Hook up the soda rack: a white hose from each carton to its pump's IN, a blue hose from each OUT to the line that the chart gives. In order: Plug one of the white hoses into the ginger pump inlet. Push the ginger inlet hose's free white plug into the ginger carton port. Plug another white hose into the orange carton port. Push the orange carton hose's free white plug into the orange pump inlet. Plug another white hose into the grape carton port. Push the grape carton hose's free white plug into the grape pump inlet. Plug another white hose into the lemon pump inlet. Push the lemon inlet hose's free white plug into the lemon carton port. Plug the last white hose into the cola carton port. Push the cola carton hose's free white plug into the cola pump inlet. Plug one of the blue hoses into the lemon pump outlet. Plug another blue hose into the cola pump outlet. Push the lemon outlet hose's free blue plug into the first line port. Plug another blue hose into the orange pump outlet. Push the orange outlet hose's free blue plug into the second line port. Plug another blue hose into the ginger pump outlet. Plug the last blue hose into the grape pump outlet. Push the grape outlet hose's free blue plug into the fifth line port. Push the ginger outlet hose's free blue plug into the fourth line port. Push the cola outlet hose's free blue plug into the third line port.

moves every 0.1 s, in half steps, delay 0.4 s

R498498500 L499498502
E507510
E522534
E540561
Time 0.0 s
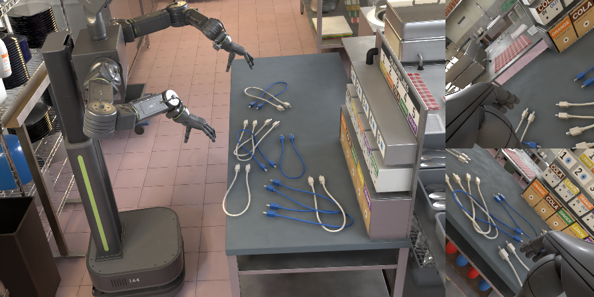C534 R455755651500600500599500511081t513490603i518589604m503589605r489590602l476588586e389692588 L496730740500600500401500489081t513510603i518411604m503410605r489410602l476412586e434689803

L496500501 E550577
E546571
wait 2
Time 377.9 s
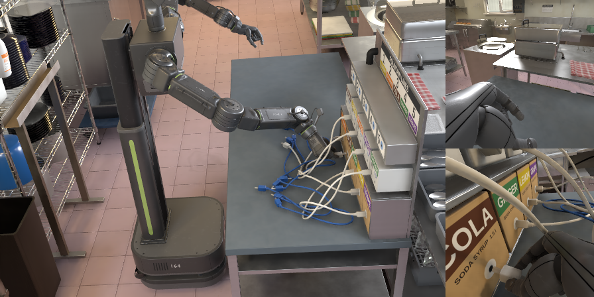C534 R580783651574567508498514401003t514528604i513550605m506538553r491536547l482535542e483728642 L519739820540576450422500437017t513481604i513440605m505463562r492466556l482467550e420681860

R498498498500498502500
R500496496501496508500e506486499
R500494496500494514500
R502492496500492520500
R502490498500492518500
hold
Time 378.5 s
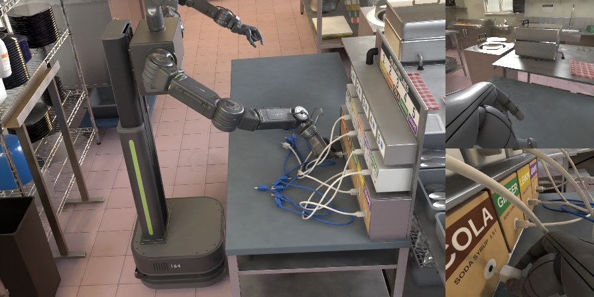C534 R580783651574567508498514401003t514528604i513550605m506538553r491536547l482535542e483728642 L519739820540576449422500437017t513481604i513440605m505463562r492466556l482467550e420681860

R500494498501498506500
hold
hold
hold
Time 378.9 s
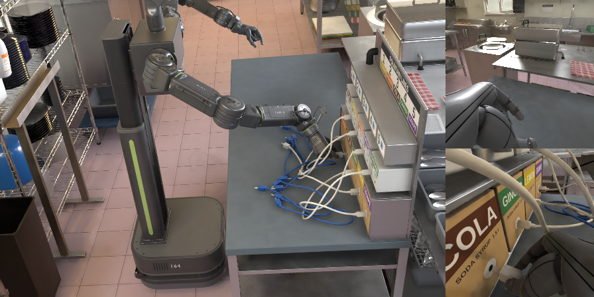C534 R580783650567574511501514401003t514528604i513550605m506538553r491536547l482535542e484725643 L519739820540576450422500437017t513481604i513440605m505463562r492466556l482467550e420681860

hold
R498500500
R500502500
R502504500
R504502498
R504500498
R504498498
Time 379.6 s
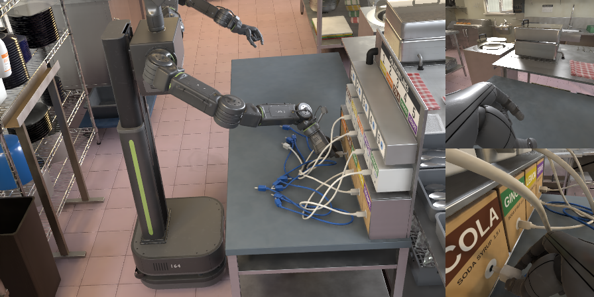C534 R581782650566575511501514401003t514528604i513550605m506538553r491536547l482535542e485724643 L519739820540576450422500437017t513481604i513440605m505463562r492466556l482467550e420681860

R504496500
R504496500
R504498498
R504498498
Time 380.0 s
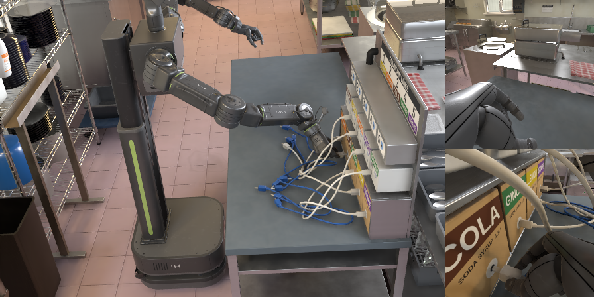C534 R581783650566575511501514401003t514528604i513550605m506538553r491536547l482535542e485725644 L519739820540576450422500437017t513481604i513440605m505463562r492466556l482467550e420681860

R504498500
R504500500
R504500500
hold
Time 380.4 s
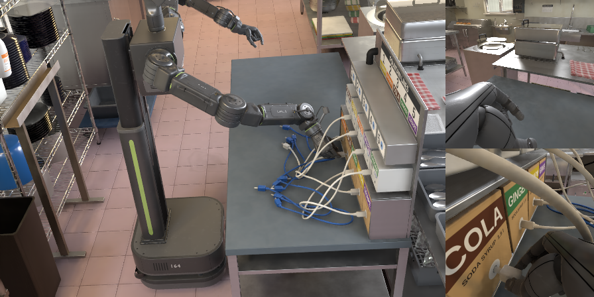C534 R582783650566575511501514401003t514528604i513550605m506538553r491536547l482535542e486725645 L519739820540576450422500437017t513481604i513440605m505463562r492466556l482467550e420681860

R498500498
R498498500
hold
hold
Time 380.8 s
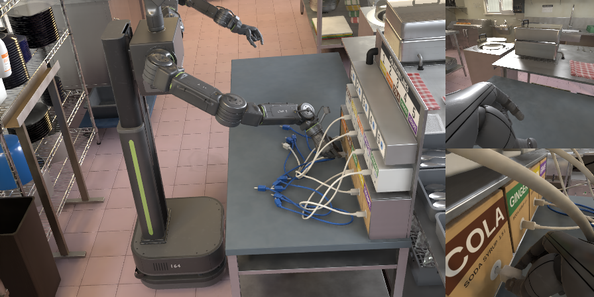C534 R583783650565575511501514401003t514528604i513551605m506538553r491536547l482535542e486725645 L519739820540576450422500437017t513481604i513440605m505463562r492466556l482467550e420681860

hold
hold
R500500500
R502500502
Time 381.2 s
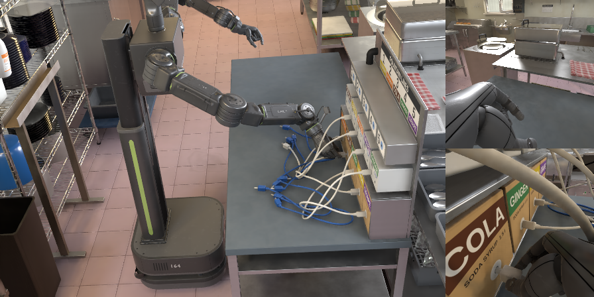C534 R583783650565575511501514401003t514528604i513551605m506538553r491536547l482535542e486725645 L519739820540576450422500437017t513481604i513440605m505463562r492466556l482467550e420681860

R504500504
R508498503
R510498503
R510498503
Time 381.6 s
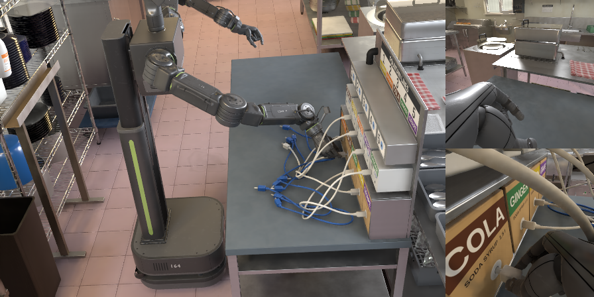C534 R583783650566575511501514401003t514528604i513551605m506538553r491536547l482535542e486725645 L519739820540576450422500437017t513481604i513440605m505463562r492466556l482467550e420681860

hold
hold
hold
hold
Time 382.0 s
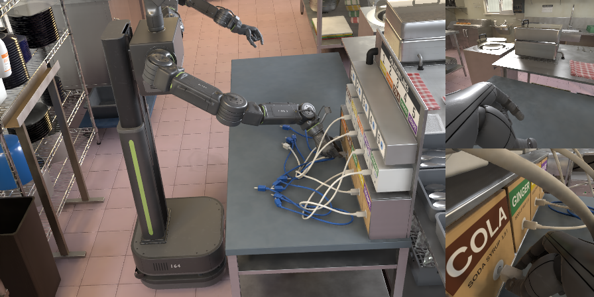C534 R584783650565575511500514401003t514529604i513551605m506538553r491536547l482535542e487725647 L519739820540576450422500437017t513481604i513440605m505463562r492466556l482467550e420681860

R507500505
R509500505
R513500507
R513500507
R513500507
Rt504526488i506472486
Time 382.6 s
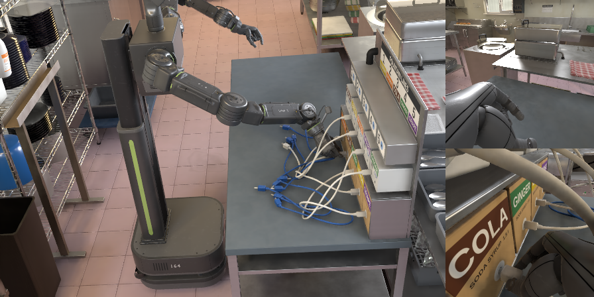C534 R584783650565575511500514401003t513529604i513551605m506538553r491536547l482535542e487725648 L519739819540576450422500437017t513481604i513440605m505463562r492466556l482467550e420682860

hold
hold
R511500505
R515498506
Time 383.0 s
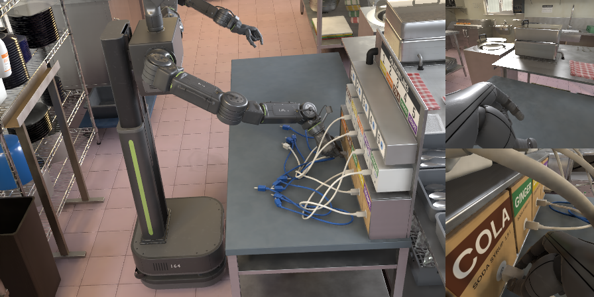C534 R585782651565575511500514401002t512530604i513552606m506538553r491536547l482535542e488725649 L519738819541576450422500437017t513481604i513440605m505463562r492466556l482467550e420682860

hold
hold
hold
Rt507525488
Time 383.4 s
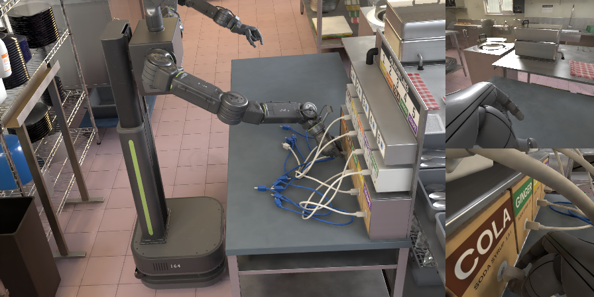C534 R585782651565575511500514401002t511530604i513552606m506538553r491536547l482535542e488725649 L519738819541576450422500437017t513481604i513440605m505463562r492466556l482467550e420682860

hold
hold
R502500504
R498500502
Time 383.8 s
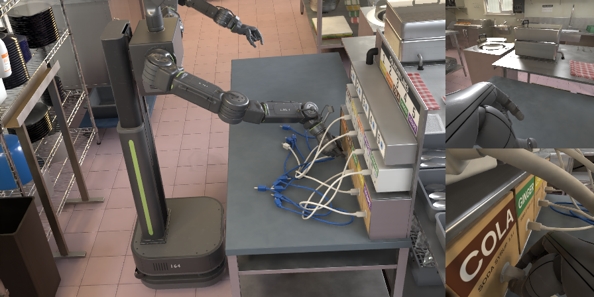C534 R586782651565575510500514401002t511530604i513552606m506538553r491536547l482535542e488725650 L519738819541576450422500437017t513481604i513440605m505463562r492466556l482467550e420682860

R494500501
R490500501
hold
hold
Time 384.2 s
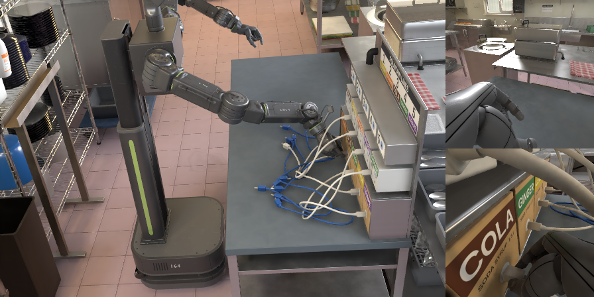C534 R586782651565575510500514401002t512530604i513552606m506538553r491536547l482535542e488725650 L519739819541576450422500437017t513481604i513440605m505463562r492466556l482467550e420682860

R494498503
hold
hold
R496498500
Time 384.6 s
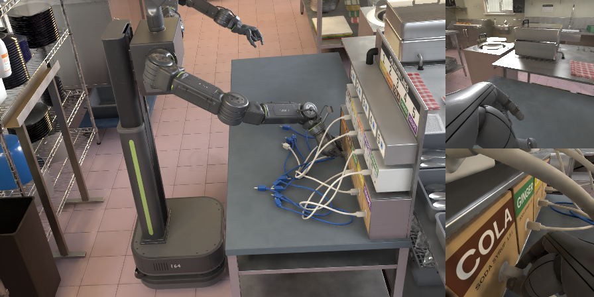C534 R585782651566575511501514401002t514530604i513552606m506538553r491536547l482535542e487725648 L519739820540576450422500437017t513481604i513440605m505463562r492466556l482467550e420681860

hold
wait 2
Rt503522491i505474489
Rt501510497i502489497
Rt500499500i500501500
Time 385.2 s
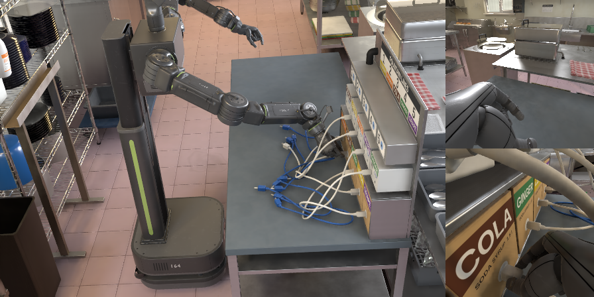C534 R585782651566575511501514401002t514530604i513552606m506538553r491536547l482535542e487725648 L519739820540576450422500437017t513481604i513440605m505463562r492466556l482467550e420681860

hold
R496498498t500499500i499501500
R496498498t500498500i500501500
Rt500495499i500503499
Rt499493500i500505499m500500502r500500501l501498502
Rt499495500i500503499m500499506r500498505l500499504
Ri500501500m500498507r500499504l500499504
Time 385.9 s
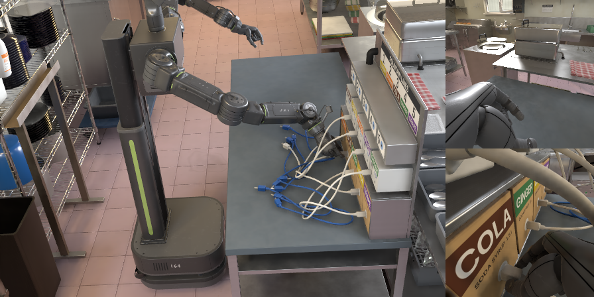C534 R585782651566575511501514401006t514527604i512555606m506538553r491536547l482535542e487725648 L519739820540576450422500437017t513481604i513440605m505463562r492466556l482467550e420681860

Ri500499500m500499506r500499505
Rm500500502r500499504l500500503
R496498498m500500502
R486488498r500500502
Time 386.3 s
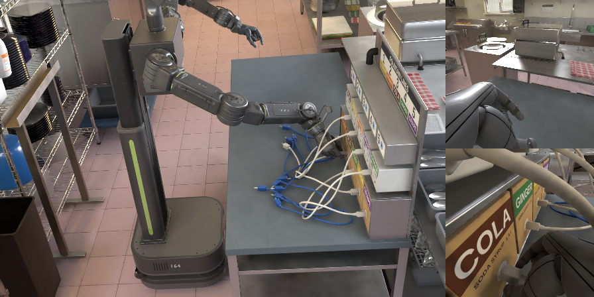C534 R585782651566575511501514401014t513521604i513559605m506537557r491535550l482533545e487725648 L519739820540576450422500437017t513481604i513440605m505463562r492466556l482467550e420681860

R469474496r500500501l500500501
R445462509504494500500m499501501
R425456527508488499500l501500501
R409458549512480497500m500501501
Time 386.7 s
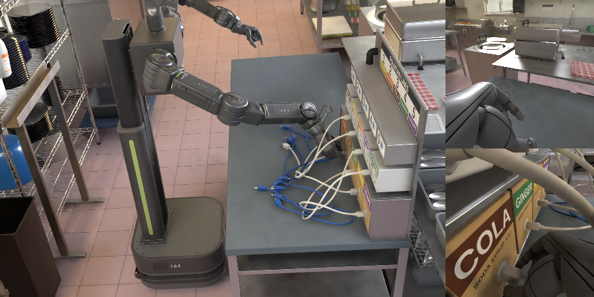C534 R585782651566575511501514401013t513521604i513558605m506536561r491534554l482533549e487725648 L519739820540576449422500437017t513481604i513440605m505463562r492466556l482467550e420681860

R401462564514476496500e444484422
R403468570516472496500
R411476567514468496500
R426484559512464497500
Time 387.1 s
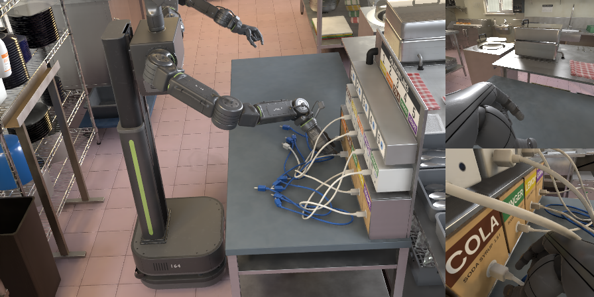C534 R577777653565574515504516401014t513521604i513558605m505536562r491534555l482533550e483723639 L519739820540576449422500437017t513481604i513440605m505463562r492466556l482467550e420681860

R439492549508460497500
R454496536504458496500
R463498525502456496500
R468500516500454496500e466482470
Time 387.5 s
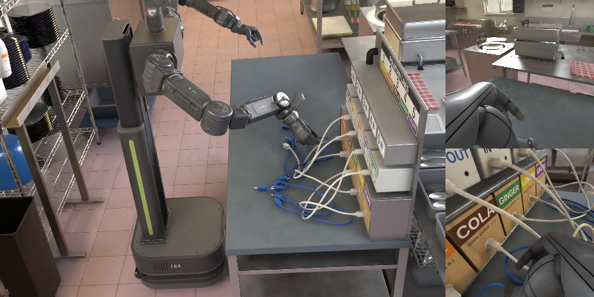C534 R561772665563571532522523405014t513521604i513558605m505537562r491534555l482533550e472721626 L519739820540576449422500437017t513481604i513440605m505463562r492466556l482467550e420682860

R471500511498454496500
R473498511496454496500
R473498513496454496500
R476498515498456496500
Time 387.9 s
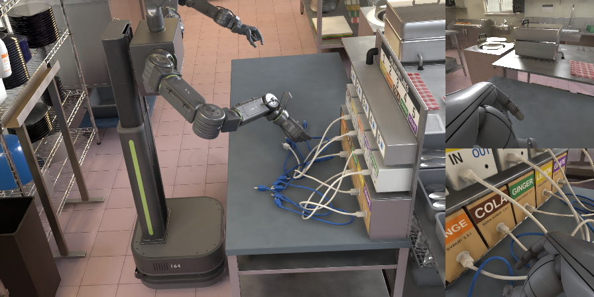C534 R555771670557569544540524412014t513521604i513558605m505537562r491534555l482533550e468720621 L519739820540576449422500437017t513481604i513440605m505463562r492466556l482467550e420682860

R476498515498456496500
R478498515498456496500
R478498515498456496500
R478498515498456496500
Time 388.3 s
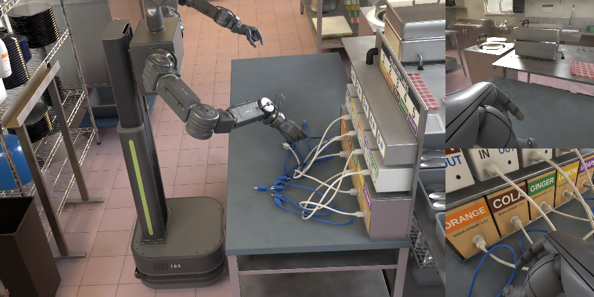C534 R550771673546569556562521424014t513521604i513558605m505537562r491534555l482533550e463717617 L519739820540576449422500437017t513481604i513440605m505463562r492466556l482467550e420681860

R478498515498454496500
R480498516498454496500e499474494
R480498514497454494500
R483502512497456494500
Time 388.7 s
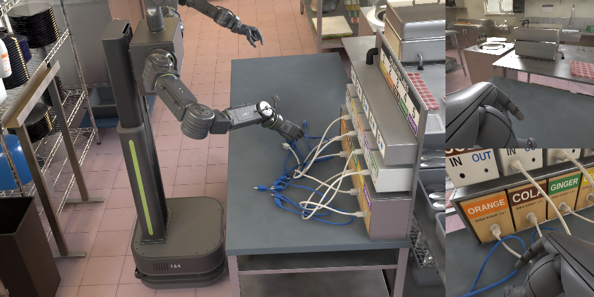C534 R546771675532570564578518441014t513521604i513558605m505537563r491534555l482533550e459715615 L519739820540576450422500437017t513481604i513440605m505463562r492466556l482467550e420681860

R485506510497456494500
R491508507500460496500
R494508503500466496500
R498508498500470496500
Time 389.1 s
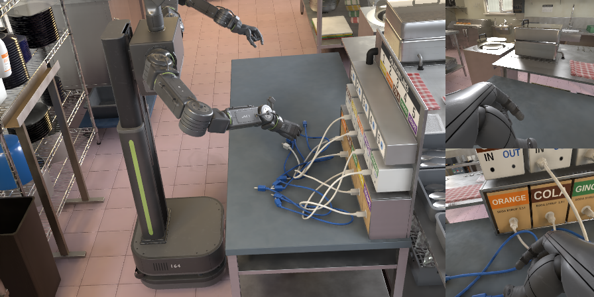C534 R543771678517570569591516462014t513521604i513558605m505537563r491534555l482533550e458712613 L519739820540576450422500437017t513481604i513440605m505463562r492466556l482467550e420681860

R504508496499474494500
R507510493499472494500
R507512493499468494500
R503514492501462494500
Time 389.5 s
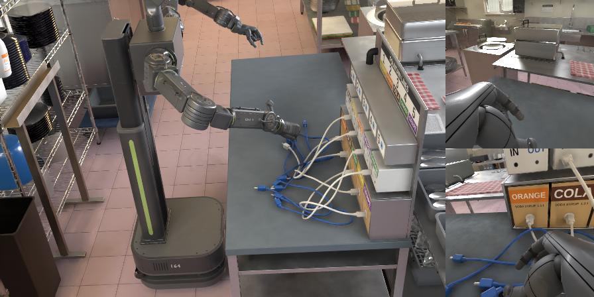C534 R541773679503570571597514482014t513521604i513558605m505537563r491534555l482533550e461707614 L519739820540576450422500437017t513481604i513440605m505463562r492466556l482467550e420681860

R503514494503458492500
R502516496503456492500
R502516500503456492500
R502518500503456492500
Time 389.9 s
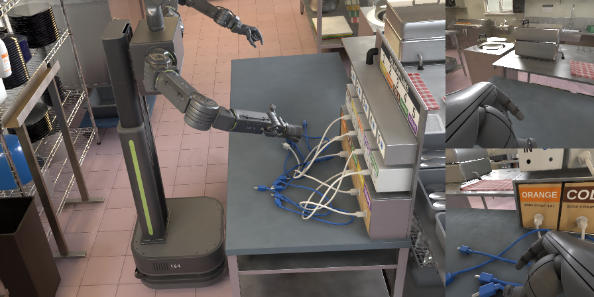C534 R542775678492571570599511501014t513521604i513558605m505537563r491534555l482533550e463711615 L519739820540576450422500437017t513481604i513440605m505463562r492466556l482467550e420681860

R504518498503456492500
R504518498503456492500
R505518495503456492500
R504516496501458492500
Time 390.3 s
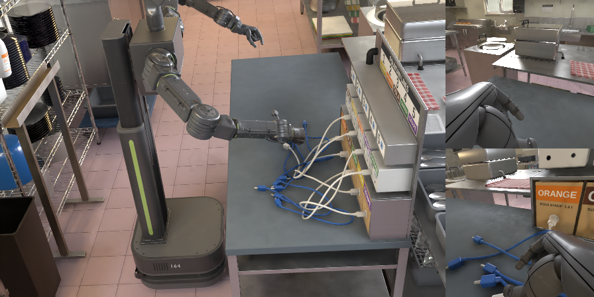C534 R542778678480571568597507521014t513521604i513558605m505537563r491534555l482533550e463718618 L519739820540576450422500437017t513481604i513440605m505463562r492466556l482467550e420681860

R504514498501464494500
R502512498502470496500
R500508500500478496500
R500504498500486498500
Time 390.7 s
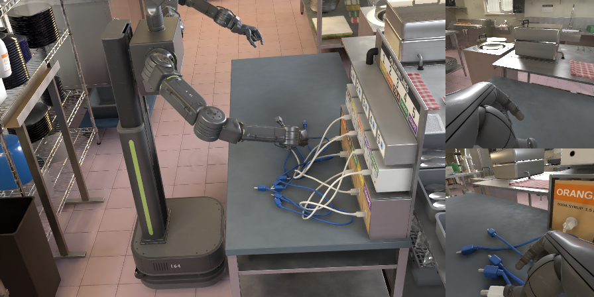C534 R543781677467571563590503544014t513521604i513558605m505537563r491534555l482533550e468724624 L519739819540576450422500437017t513481604i513440605m505463562r492466556l482467550e420681860

R498500500
hold
hold
hold
